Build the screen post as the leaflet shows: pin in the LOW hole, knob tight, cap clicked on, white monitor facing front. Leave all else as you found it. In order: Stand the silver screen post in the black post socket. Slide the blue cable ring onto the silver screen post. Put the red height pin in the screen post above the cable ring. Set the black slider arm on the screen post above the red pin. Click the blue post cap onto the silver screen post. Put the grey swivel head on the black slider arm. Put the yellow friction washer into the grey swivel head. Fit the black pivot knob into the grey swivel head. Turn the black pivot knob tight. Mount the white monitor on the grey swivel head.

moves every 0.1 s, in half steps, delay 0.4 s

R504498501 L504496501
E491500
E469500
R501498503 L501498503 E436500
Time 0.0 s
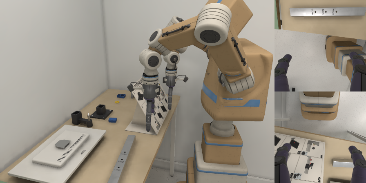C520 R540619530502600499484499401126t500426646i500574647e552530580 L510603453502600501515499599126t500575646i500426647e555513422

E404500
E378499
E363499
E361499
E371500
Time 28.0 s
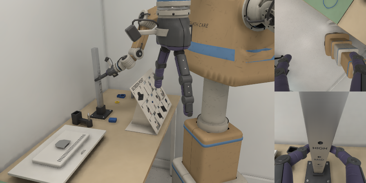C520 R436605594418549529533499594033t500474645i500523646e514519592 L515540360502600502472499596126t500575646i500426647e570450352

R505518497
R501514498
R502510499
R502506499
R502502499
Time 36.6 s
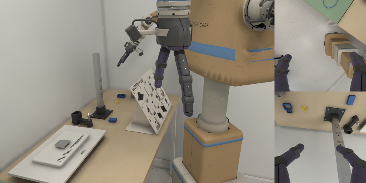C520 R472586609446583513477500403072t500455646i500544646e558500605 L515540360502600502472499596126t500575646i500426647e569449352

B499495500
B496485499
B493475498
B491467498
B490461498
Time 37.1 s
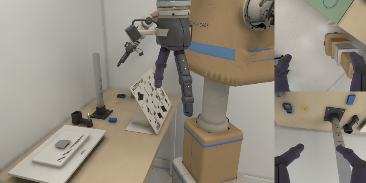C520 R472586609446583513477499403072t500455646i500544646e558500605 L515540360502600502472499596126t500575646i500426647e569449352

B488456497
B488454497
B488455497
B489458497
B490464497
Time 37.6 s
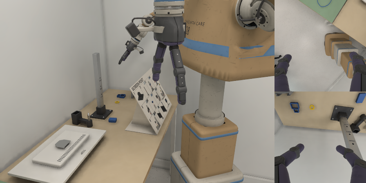C520 R473585622446583513476500403072t500455646i500544646e559500620 L515540372502600502472499596126t500575646i500426647e568449367

B492472498
B495483499
B498492500
hold
hold
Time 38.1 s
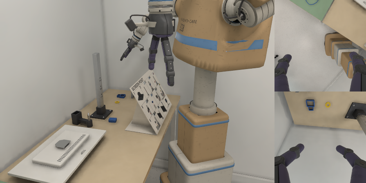C520 R474586650446583513475499403072t500455646i500544646e560500644 L513540400502600502473499596126t500575646i500426647e567450391

R502498501
hold
hold
hold
hold
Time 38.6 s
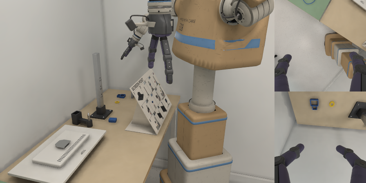C520 R474585654446583514475500403072t500455646i500544646e561500649 L513540404502600502473499596126t500575646i500426647e567450396

hold
hold
hold
R502504499e490494501 L504506499e498508501
R504518499e483494499 L504518499e498522501
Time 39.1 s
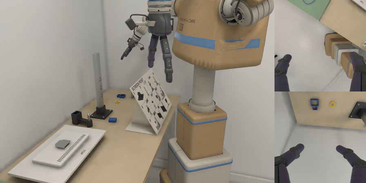C520 R474586654446583514475499403072t500455646i500544646e561500649 L513540405502600502474499596126t500575646i500426647e567449396

R504532499e481504499 L504532499e498536501
R501542498e479514498 L503544497e496542499
R501548498e477520498 L503550497e493544498
R504544499e481524499 L504546499e496544499
R504536499e489528499 L502538499e498540501
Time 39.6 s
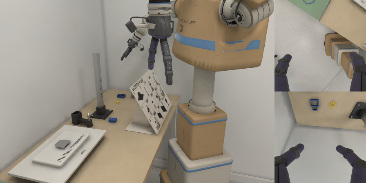C520 R474588654446583514475499403072t500455646i500544646e559499649 L513542405502600502473499596126t500575646i500426647e567452396

R504534499e491528498 L504536499e498540501
R501534498e489530499 L504536499e498540501
R501538498e487530498 L504540499e498540501
R502534499e489530497 L501538498e499538502
R504536499e491530496 L501538498e499540502
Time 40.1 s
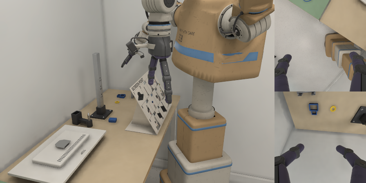C520 R474600654446583514475499403072t500455646i500544646e554505648 L513554405502600502473499596126t500575646i500426647e566463395

R504536499e489530497 L504536499e498540501
R504532499e489526497 L504532499e500538500
R501518498e493518496 L504520499e501530504
Re493506496 L504508499e501516504
hold
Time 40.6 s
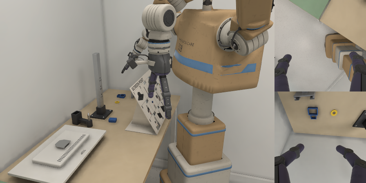C520 R474611654446583513475499403072t500455646i500544646e551513648 L513566404502600502473499596126t500575646i500426647e566474395

hold
hold
hold
R502502501
R501508502
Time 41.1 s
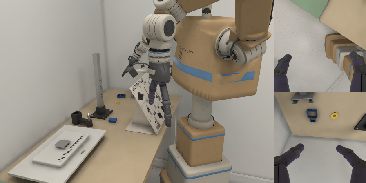C520 R474616654446583514475499403072t500455646i500544646e549516647 L513571405502600502474499596126t500575646i500426647e567480396

R499518504499500498500
R498528509
R496540514499500498500
R494552514499500498500
R494560516499500496500
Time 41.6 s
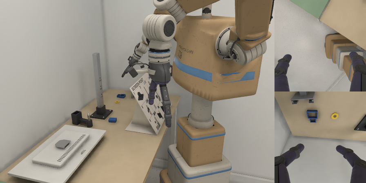C520 R474618655446583513475499403072t500455646i500544646e549517647 L513571405502600502473499596126t500575646i500426647e567480396

R493564519501500496500
R491566519501500496500
R491566519499500496500
R493560519499500496500
R494552516501500496500
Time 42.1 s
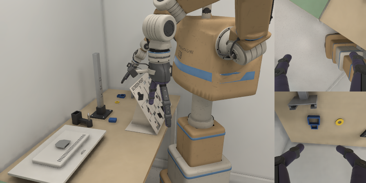C520 R472633659449585512475499403072t500455646i500544646e541526648 L513571405502600502473499596126t500575646i500426647e567480396

R498540513
R501532510
R500520508500500500500
R501510504
hold
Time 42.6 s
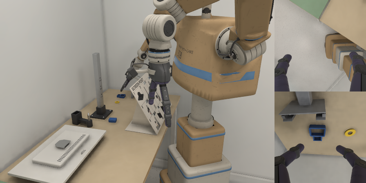C520 R469648664452587511476499403072t500455646i500544646e531540645 L513571405502600502473499596126t500575646i500426647e567480396

hold
R502496499
hold
hold
R502500499
R502506499
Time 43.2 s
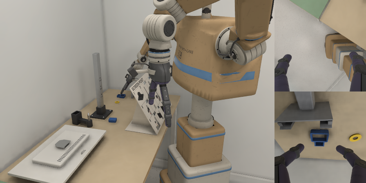C520 R469654666452587511476499403072t500455646i500544646e528545644 L513571405502600502473499596126t500575646i500426647e567480396

R502512499
R504518499
R504524501
R504526501
R504524501
R502520499
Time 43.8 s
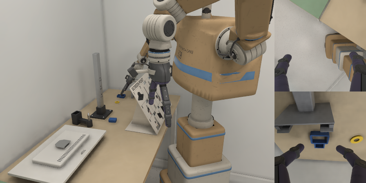C520 R469657666452587511476499403072t500455646i500544646e528547643 L513571405502600502473499596126t500575646i500426647e567480396

R501514498
R503506497
hold
hold
R502498499t500505500i500495500
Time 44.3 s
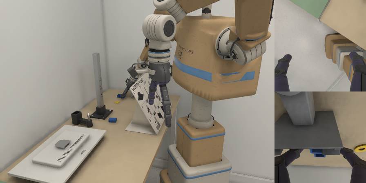C520 R469664667452587511476499403072t500455646i500544646e526555640 L513571405502600502473499596126t500575646i500426647e567480396

hold
Rt500505500
Rt500505500i500495500
Rt500505500i500495500
Rt500505500i500495500
Rt500505500i500495500
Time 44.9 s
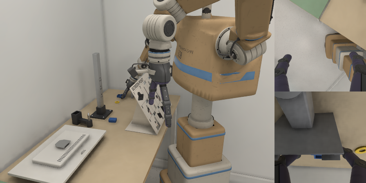C520 R469665666452587511476499403067t500458646i500542646e525556640 L513571405502600502473499596126t500575646i500426647e567480396

Rt500505500i500495500
Rt500505500i500495500
Rt500506500i500495500
Rt500506500i500495500
Rt500506499i500495500
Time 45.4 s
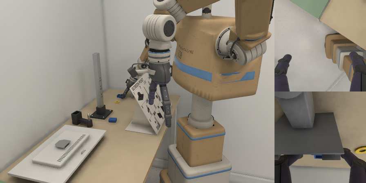C520 R469665667452587511476499403055t500465646i500537646e525556640 L513571405502600502473499596126t500575646i500426647e567480396

Rt500504499
Rt500509497i500487497
Rt500515496i500478494
Rt500516495i500476493
hold
Rt500516496
hold
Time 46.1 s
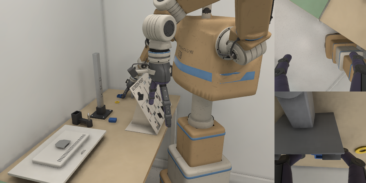C520 R469665667452587511476499403046t500470646i500533647e525556640 L513571405502600502473499596126t500575646i500426647e567480396

hold
R504494499 L501496498
R504486499e502490499 L501486498e496488501
R502472499e504480501 L504472499e498474501
R502456499e509466502 L504460499e499462502
R501448498e510456505 L504452499e499458504
R502446499e507456504 L503450497e499456504
R503454497e504460501 L503454497e497460503
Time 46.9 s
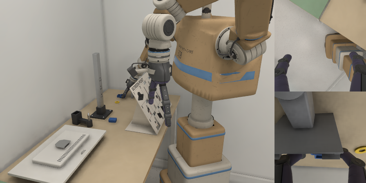C520 R469665666453587511476499403044t500471646i500532646e526555640 L513571405502600502473499596126t500575646i500426647e567479396

R501454498e502462501 L502456499e496460501
R502454499e504462499 L502458499e496460501
R502458499e502466499 L504460499e496460501
R502456499e502464499 L503458497e496460501
R503458497e502466499 L503460497e496460501
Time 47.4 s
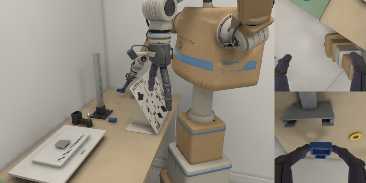C520 R469652666452587511476499403044t500471646i500532646e528543641 L513558404502600502473499596126t500575646i500426647e568468396

R503458497e504466499 L504460499e496462501
R502456499e504464501 L504456499e496460501
R502458499e504466499 L504460499e496460501
R503462497e503470497 L504464499e496462499
R504466499e503476495 L503470497e493464496
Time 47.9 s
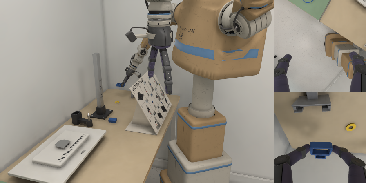C520 R469641667452587511476499403044t500471646i500532646e529533641 L513547404502600502473499596126t500575646i500426647e567457396

R502478499e503488495 L503482497e493478498
Re499498498
hold
hold
hold
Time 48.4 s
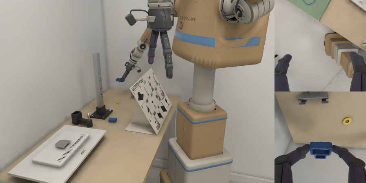C520 R469631666452587511476499403044t500471646i500532646e530524641 L513537405502600502473499596126t500575646i500426647e567446396

R504496499
R503494497
R500490494
R495480491
R487470485
R483458476
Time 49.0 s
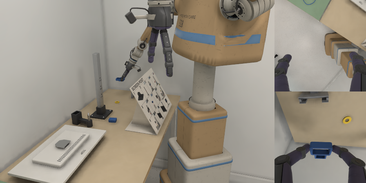C520 R469630667452587511476499403044t500471646i500532646e530523641 L513536405502600502473499596126t500575646i500426647e567445396

R479450469499502498500
R475442465
R472436462500502500500
R469432459
R469432457
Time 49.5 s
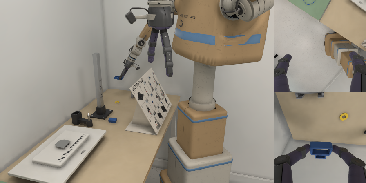C520 R466625663452587511476499403044t500471646i500532646e530518643 L513536405502600502473499596126t500575646i500426647e567445396

R469432457499502498500
R469430457
R469430457500502500500
R472434454
R475434451
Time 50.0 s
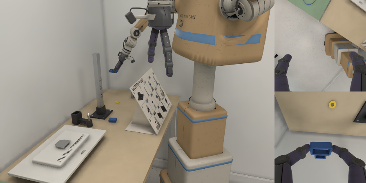C520 R458608653453587512474500403044t500471646i500532646e529506645 L513536404502600502473499596126t500575646i500426647e567445396

R482436451500502500500
R484436451
R481434449
R481432449499502498500
R485432448
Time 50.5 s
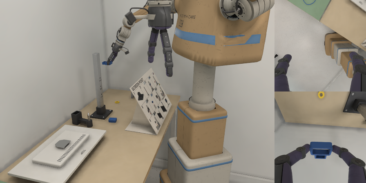C520 R450592642453587513472500404044t500471646i500532646e528502645 L513536405502600502473499596126t500575646i500426647e567445396

R488438451500502500500
R490448457
R490454457e455506473 L504498499
R490462457e458478479
R491466455e461462480
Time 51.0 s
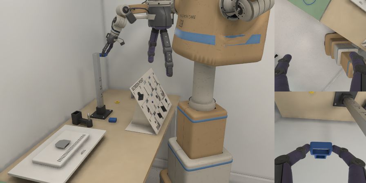C520 R444573628454588514471500404044t500471646i500532646e523505642 L513536405502600502473499596126t500575646i500426647e567445396

R493468452500502500500e462454478 Le496502499
R494470443e459452472 Le496504499
R496474435e456452463
R499486430e455458459
R500496435e459470460
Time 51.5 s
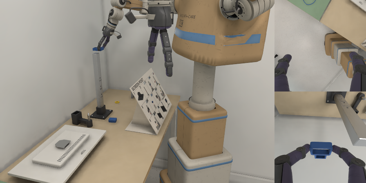C520 R440562616454588514470500405044t500471646i500532646e514503637 L513536405502600502473499596126t500575646i500426647e567445396

R501502446e467476464
R502504456e472484468
R504502470e481488476
R505500482e487490483
R504498491e493494491
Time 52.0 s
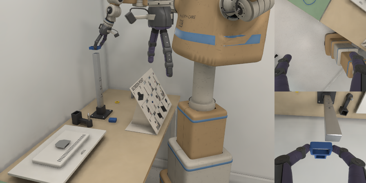C520 R438558600454587515469500405044t500471646i500532646e503492629 L513536404502600502473499596126t500575646i500426647e567446395

hold
hold
R504498501
hold
R504500501500502500500
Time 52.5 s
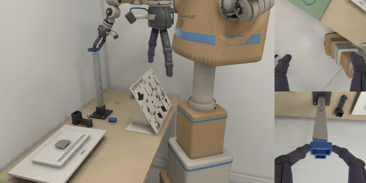C520 R438559592454588515469500405044t500471646i500532646e499488624 L513536404502600502473499596126t500575646i500426647e567445395

R504502501
R505504503500502500500e499494498
R506506505e499492496
R505506503500502500500e499494498
R504504501498504501500e496494495
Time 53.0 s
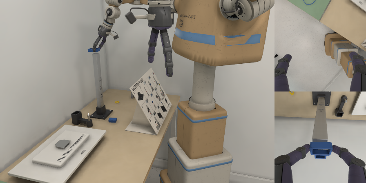C520 R438560592454588515469500405044t500471646i500532646e499488624 L513536404502600502473499596126t500575646i500426647e567446395

hold
R504498499500500500500
hold
hold
hold
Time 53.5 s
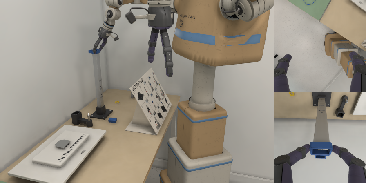C520 R439562593455588515467499406044t500471646i500532646e499487623 L513536404502600502473499596126t500575646i500426647e567445395

hold
R502496501
R503496503
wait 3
R503500497
R501502498
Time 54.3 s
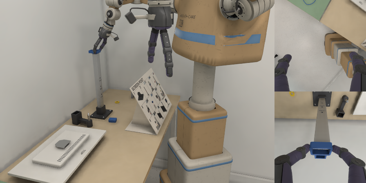C520 R439562594455588515467499406044t500471646i500532646e499487624 L513536404502600502473499596126t500575646i500426647e567445395

R501506498e496492493
R503510497e496492493
R503510497e493500491
R504512499
R504512501
R504514501
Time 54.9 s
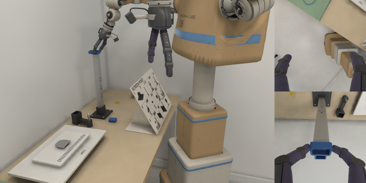C520 R439563593455588515467499406044t500471646i500532646e499486623 L513536404502600502473499596126t500575646i500426647e567446395

R504510499
R504506499t500515496i500475493
hold
hold
hold
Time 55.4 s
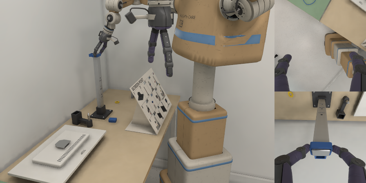C520 R439568593455588515467499406044t500471646i500532646e498487623 L513536404502600502473499596126t500575646i500426647e567446395

R502500499
R502506499501500502500
R504512499
R504518501501500502500
R504528501501500502500
R502536501501500504500
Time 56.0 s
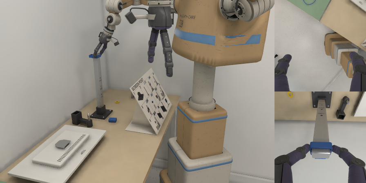C520 R439569593454588515467499406044t500471646i500532646e498488623 L513536404502600502473499596126t500575646i500426647e567446395

R502542501501500504500
R504544501501500504500
R504544499
R503544497
R504546499501500502500e492522486
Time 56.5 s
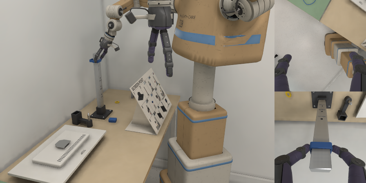C520 R439576593453587516467499406044t500471646i500532646e497492622 L513536404502600502473499596126t500575646i500426647e567446395

R504544499e490520486
R502546499e492526486
R502548499e493532491
R504546499e496534495
R504544501
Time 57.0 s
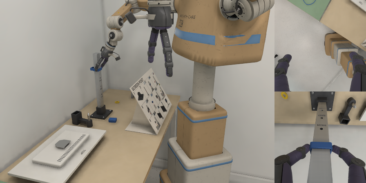C520 R439589593451586517467500406044t500471646i500532646e495498620 L513536404502600502473499596126t500575646i500426647e567446395

R504546501
R504548501
R504546499
R504548501
R504548501
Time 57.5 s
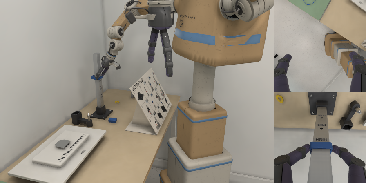C520 R439604593451586517466500406044t500471646i500532646e494506618 L513536404502600502473499596126t500575646i500426647e567446395

R504546501
R504544499
R502544501e504538484
R502546501
R504546501
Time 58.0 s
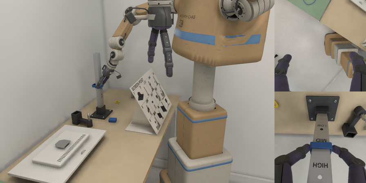C520 R439618593451586517467500406044t500471646i500532646e493515614 L513536404502600502473499596126t500575646i500426647e567446395

R504542499
R504542499
R506544498
R506544498
R506544500
